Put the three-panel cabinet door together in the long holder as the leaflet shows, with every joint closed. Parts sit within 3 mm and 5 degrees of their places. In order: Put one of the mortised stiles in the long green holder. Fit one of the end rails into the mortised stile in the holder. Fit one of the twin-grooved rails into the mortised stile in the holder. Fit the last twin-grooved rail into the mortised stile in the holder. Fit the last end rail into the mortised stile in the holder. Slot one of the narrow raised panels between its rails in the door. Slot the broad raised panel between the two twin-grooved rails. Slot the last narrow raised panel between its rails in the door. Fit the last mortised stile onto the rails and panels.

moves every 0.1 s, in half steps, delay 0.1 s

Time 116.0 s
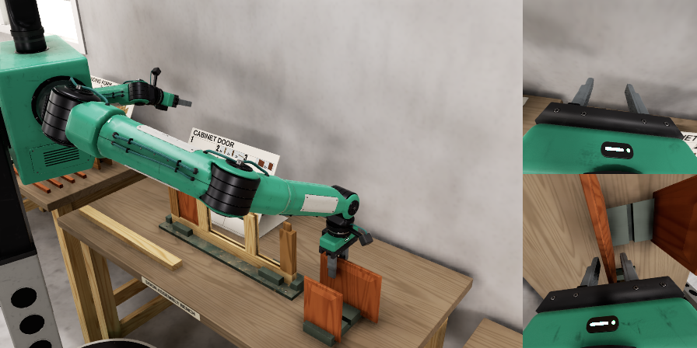C527 R543720530499600500433500426038e479624477 L419666732561542567574499433060e293652701

hold
R500470502
R500444502500504500500
R501440494500518500500
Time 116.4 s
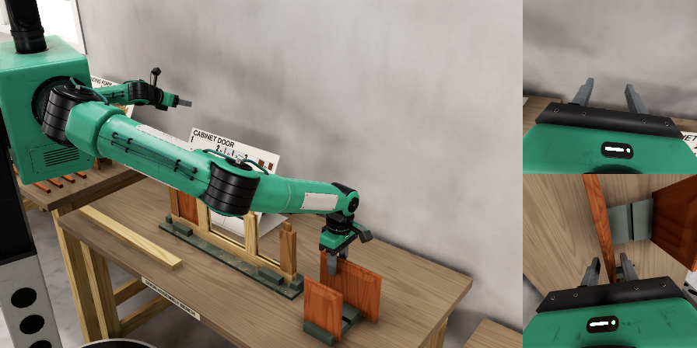C527 R544716531500600500433500426038e479623476 L419666732561542567574500433060e293652701

R499452488500530500500
R500466486500536500500
R502476486500538500500
R501484488500538500500
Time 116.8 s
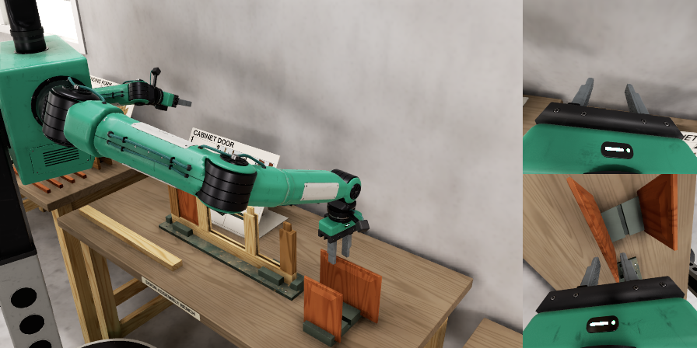C527 R544707528500600500418500443038e478618472 L419666732561542567574499433060e293652701

R501486488500536500500e504490500
R501486488500536500500
R501486488500538500500
R500488486500538500500
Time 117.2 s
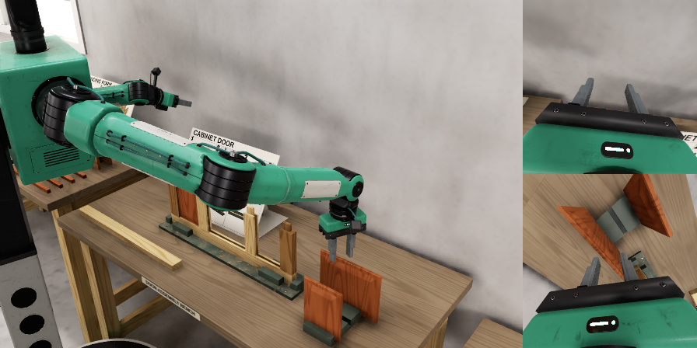C527 R545704525500600500404500472038e477616470 L419666732561542567575499433060e293653701

R500490486500538500500
R500490486500536500500
R502490486500536500500
R502492486500538500500
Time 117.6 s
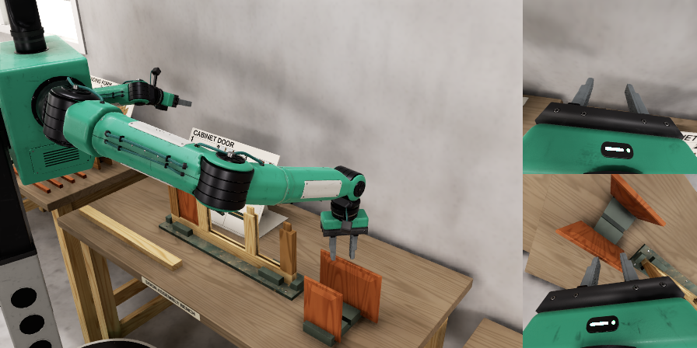C527 R545702522500600501400500499038e477615468 L419666732561542567574499433060e293653701

R500492486500538500500
R500492486500536500500
R502492486500536500500
R502492486500538500500
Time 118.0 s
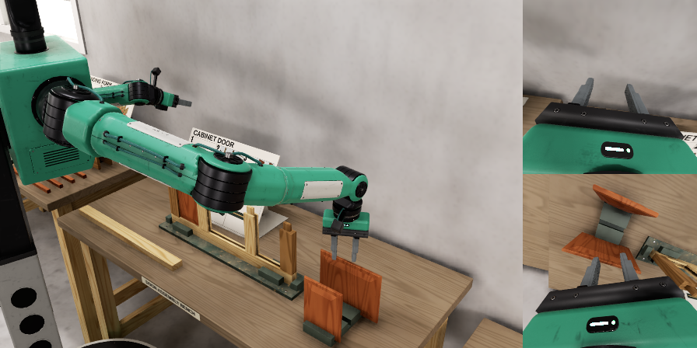C527 R546701520500600501404499527038e476615466 L419666732561542567574499433060e293653701

R502492486500538500500
R502492486500536498500
R502492486500536498500
R502492486500538500500
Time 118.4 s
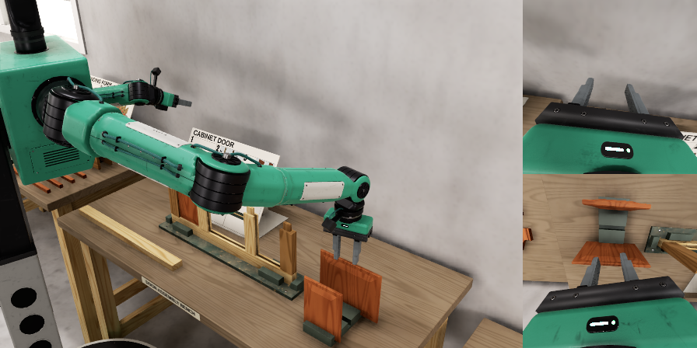C527 R547700517500600501415500553038e475614465 L419666732561542567574499433060e293653701

R501492488500538500500
R502494486500536500500
R500494486500536500500
R500494484500538500500
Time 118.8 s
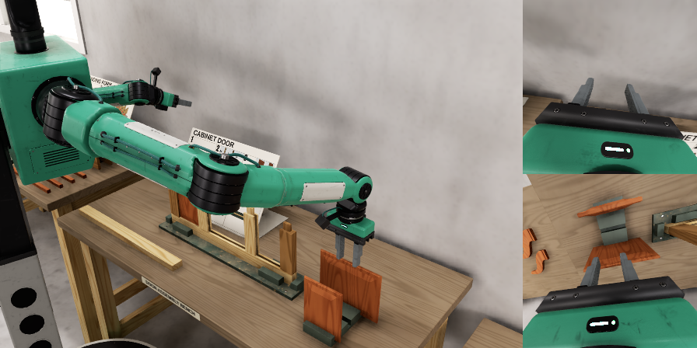C527 R548699514500600501433500574038e474614464 L419666732561542567574499433060e293653701

R502492484498538500500
R502492484498536500500
R502492486500536500500e504492502
R502494484500538500500
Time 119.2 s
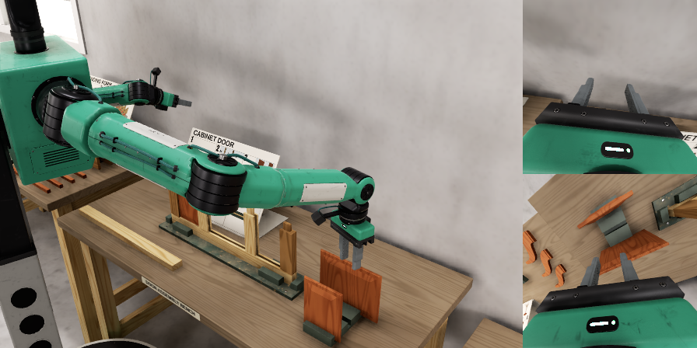C527 R548698511500600500453500588038e474614463 L419666732561542567574499433060e293653701

R502494484500538500500
R500496486500536500500
R502494484500536500500
R502494482500538500500
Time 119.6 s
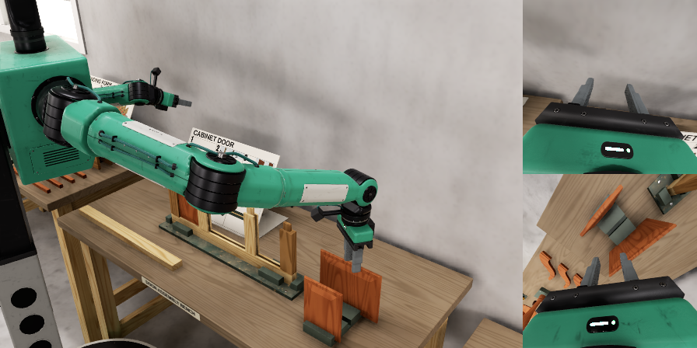C527 R549697508500600500480500598038e473612462 L419666731561542567574499433060e293652701

R502496482500538500500
R502496482500536500500
R502498482500536500500
R502500480500536498500
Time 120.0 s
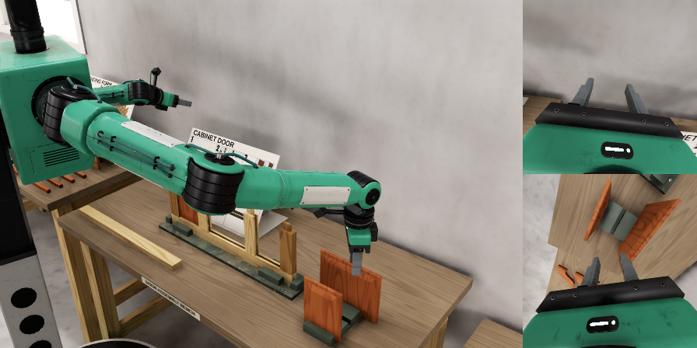C527 R550697504500600500508500600038e473612461 L419666731561542567574499433060e293652701

R502504480500534498500
R500512484500526500500
R499520492500514500500
R498514498
